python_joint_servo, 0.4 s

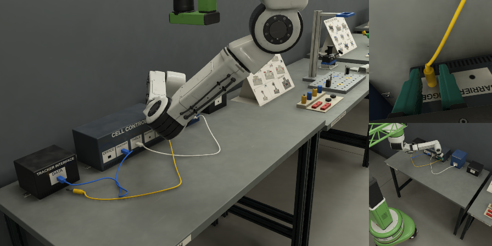R joints -34 47 78 89 -32 -84 -46, 859 -139 54, 34 0 -94, 0 100 0, 27. Torso joints 525. Base. Camera -76 805 629, 61 -70 -38, -76 -64 -5
arm.servo_j([-0.599, 0.823, 1.355, 1.551, -0.563, -1.473, -0.799])
arm.gripper.move(0.027)
torso.move(0.525)
base.move(0.000, 0.000, 0.000)

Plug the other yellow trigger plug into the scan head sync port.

arm.servo_j([-0.622, 0.824, 1.360, 1.622, -0.566, -1.525, -0.819])
